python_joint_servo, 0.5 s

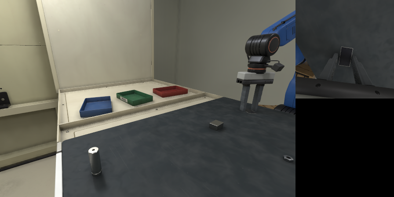R joints 56 -12 128 0 64 -71, 486 -384 722, 0 0 -100, 27 -96 0, 42. Camera 1192 -685 970, -92 -24 -30, -25 97 -2
arm.servo_j([0.970, -0.215, 2.236, 0.001, 1.122, -1.240])
arm.gripper.move(0.042)

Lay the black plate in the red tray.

arm.servo_j([0.970, -0.213, 2.237, 0.001, 1.121, -1.240])
arm.gripper.move(0.031)
